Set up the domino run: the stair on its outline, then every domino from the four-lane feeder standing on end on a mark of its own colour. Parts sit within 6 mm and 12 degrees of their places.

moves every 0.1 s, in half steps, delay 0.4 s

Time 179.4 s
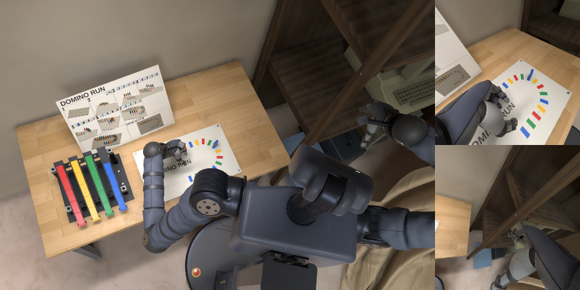C566 R627719366500600500517500598096t515488623i521606624m504606625r487607622l472604602e681667285 L493843378548584475508468406023t515480624i515427625m507456574r490459566l479461560e479797288

L434496439479446525500
L434496439479446525500
L433496441480444524500e509492480
L432498443482444524500e492486485
L429500444479446525500e494494495
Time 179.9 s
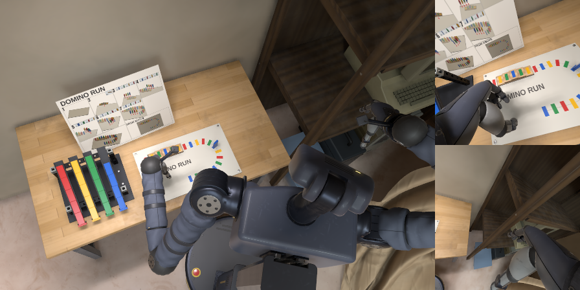C566 R628719366500600500517500598096t515488623i521606624m504606625r487607622l472604602e681667285 L476842363540590482556461427023t515480624i515427625m507456574r490459566l479461560e485794276

L428498446479446525500
L429500448479446525500
L428504450479444525500
L428506452480444524500
L424508455481448522500e495520538
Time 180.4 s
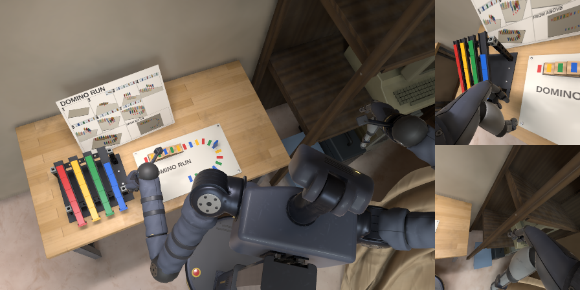C566 R627719366500600500517500598096t515488623i521606624m504606625r487607622l472604602e681667285 L456840347527595483591470473023t515480624i515427625m507456574r490459566l479461560e487792270

L423512457482454520500
L425520462486464515500
L430530471489474510500
L453540486493486505500
L478546500
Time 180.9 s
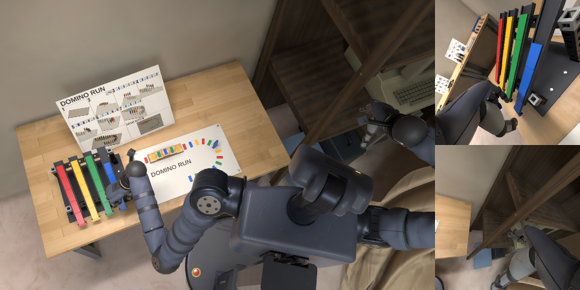C566 R627719366500600500517500598096t515488623i521606624m504606625r487607622l472604602e682667285 L433841333514596477595493529023t515480624i515427625m507456574r490459566l479461560e486796278

L495536506
L499522506
hold
hold
hold
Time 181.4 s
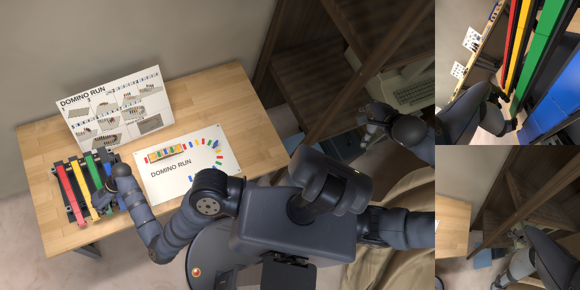C566 R627719366500600500517500598096t515488623i521606624m504606625r487607622l472604602e682667285 L422851329513596473591500541023t515480624i515427625m507456574r490459566l479461560e483798284

Lt500496500i500504500
hold
Lt500496500i500504500
Lt499497500i499504500
Lt499497500i499504500m499500501
Lt500497500i500504500
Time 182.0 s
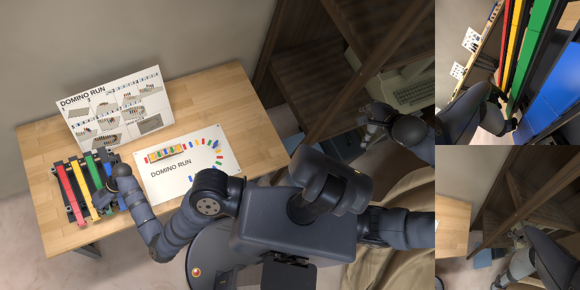C566 R627719366500600500517500598096t515488623i521606624m504606625r487607622l472604602e681667285 L422852330512596473591500541020t516478624i515429625m507456574r490459566l479461560e484798285

Lt500497500i500505500
Lt500496500i500505500
Li500500499
Lt500499500i501504499
Lt500495499i501508498m500500498r500500499l500500499
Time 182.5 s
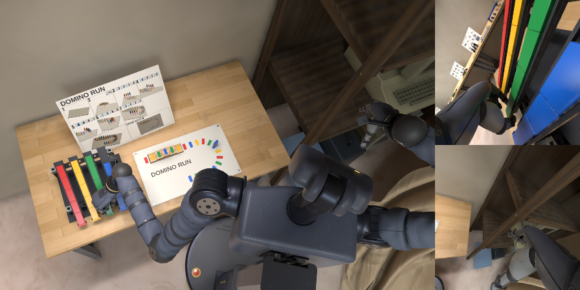C566 R627719366500600500517500598096t515488623i521606624m504606625r487607622l472604602e681667285 L422852330512596473591500541012t515473624i515434626m506456574r490459566l479461560e484798285

Lt501491497i502513497m500500497r500500497l500500497
L501498498t501490497m500500497
L502492496t501489497i502513496m500500497r500500497l501500497
L508478493503506499500m500500497r500500497l501499498
L514464489507514495500i501512497m500500497l501499498
L530458497511526490500m500500497r500500497l500500498e508478451
L550462515517536484500e513478449
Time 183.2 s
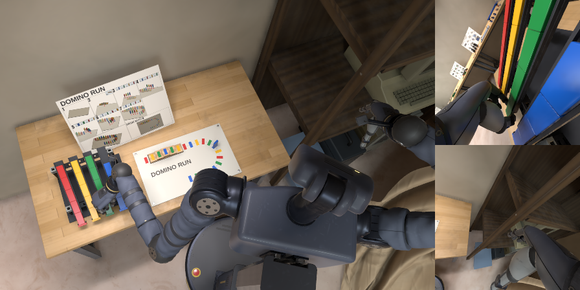C566 R627719366500600500517500598096t515488623i521606624m504606625r487607622l472604602e681667285 L422851329512596473591500541010t515471624i516436625m506456572r490459563l479460557e484798284

L568472539520542481500m500500497r500500497l500500498e518486462
L579484562521544479500e517496479
L585494576521546479500m500500497r499499498l500499498e512500494
L583500582522546477500
L581502585522546477500m500499497
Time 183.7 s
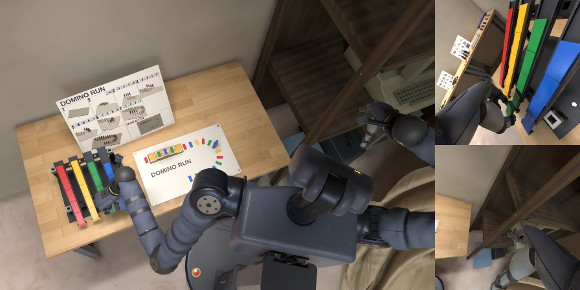C566 R627719366500600500517500598096t515488623i521606624m504606625r487607622l472604602e681667285 L431842331516597480597488519010t515471624i515437626m506456567r491460559l479460554e487794273

L578504586524546478500r500499499l500499499
L578506586524546478500
L578506588522546477500
L577508590521546479500r500498499
L577508590523546480500
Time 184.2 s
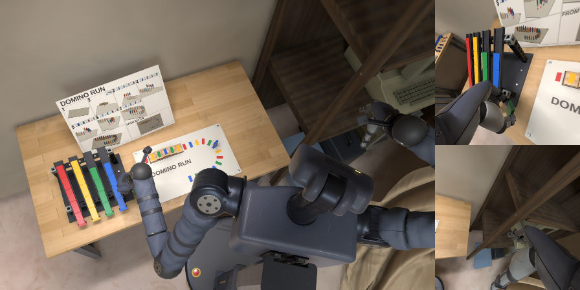C566 R627719366500600500517500598096t515488623i521606624m504606625r487607622l472604602e681667285 L454841352529595490591470473011t515471624i515437626m506455563r490459557l478459552e489795274

L578508588524546478500
L578508588522546477500
L579508589522546477500
L579510589523544480500
L581512585523544480500
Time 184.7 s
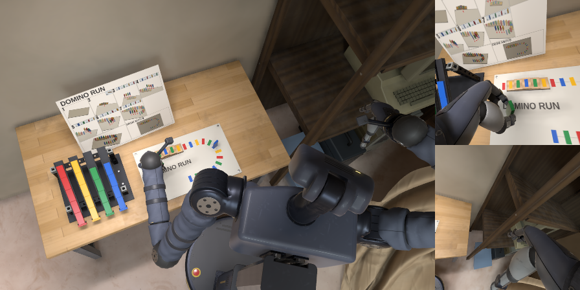C566 R627719366500600500517500598096t515488623i521606624m504606625r487607622l472604602e681667285 L476843376543590493563464431011t515471624i515437626m506455562r490457556l478458551e485799285

L585512583524546478500
L584516575524546478500
L581522563521544479500
L570528544521544479500
L556530527523544480500
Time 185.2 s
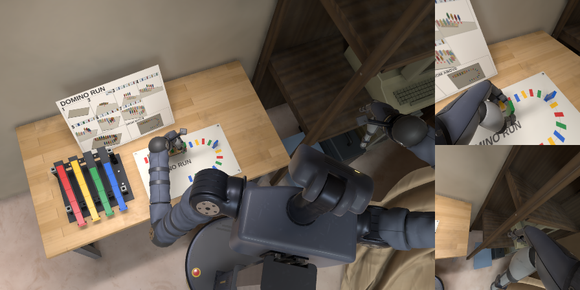C566 R627719366500600500517500598096t515488623i521606624m504606625r487607622l472604602e681667285 L499845399557582488520472406011t515471624i515437626m506455562r490457556l478458551e482803304

L541528511519538483500
L526524501516530485500
L514516498509518491500
L505506498504508495500
hold
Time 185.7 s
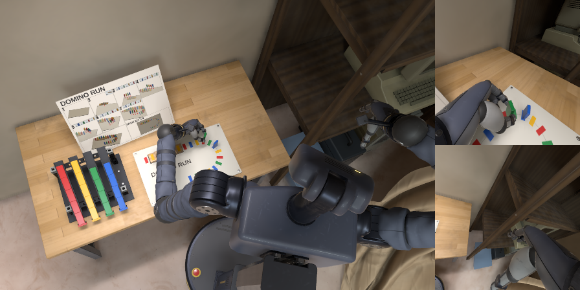C566 R627719366500600500517500598096t515488623i521606624m504606625r487607622l472604602e681667285 L518851411565573478475492403011t515471624i515437626m506455562r490457556l478458551e486805321

hold
hold
hold
hold
L500502500
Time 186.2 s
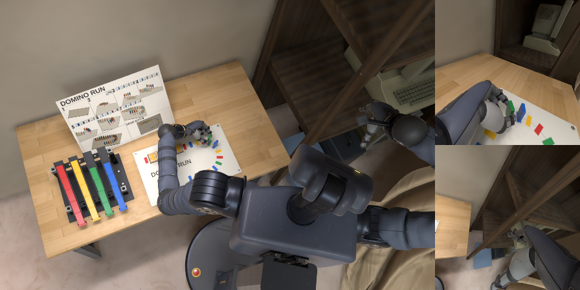C566 R627719366500600500517500598096t515488623i521606624m504606625r487607622l472604602e681667285 L521854410566571474464500407011t515471624i515437626m506455562r490457556l478458551e487805324

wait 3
L504510500
L509520500502498501500
L507522499
L503516499
hold
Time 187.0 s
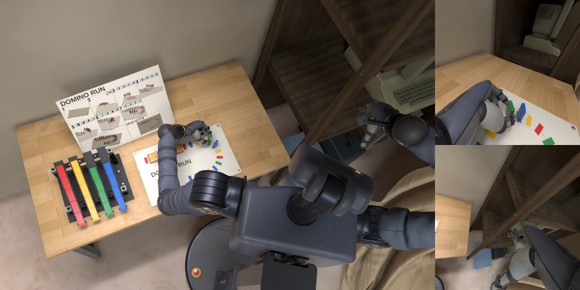C566 R627719366500600500517500598096t515488623i521606624m504606625r487607622l472604602e681667285 L521854410566571474464500407011t515471624i515437626m506455562r490457556l478458551e487805325

hold
hold
Lt500494499i501506499
Lt500499500i500500501
Lt500501500i500498500
